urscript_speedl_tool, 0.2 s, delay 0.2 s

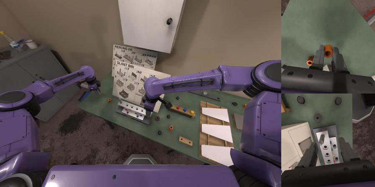R 58 513 275, 1 100 0, -38 0 -92, 56. L -343 600 481, 0 100 0, -13 0 99, 23. Base. Head 0 52. Camera 672, 0 79 62, 100 0 0

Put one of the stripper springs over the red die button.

speedl(in_tool([0.000, 0.000, 0.000, 0.00, 0.00, 0.00]), a=5) # right
rq_move(103) # right
speedl(in_tool([-0.238, -0.029, -0.050, 0.00, 0.00, 0.00]), a=5) # left
rq_move(254) # left
set_base([0.000, 0.000, 0.00])
set_head([0.00, 0.00])
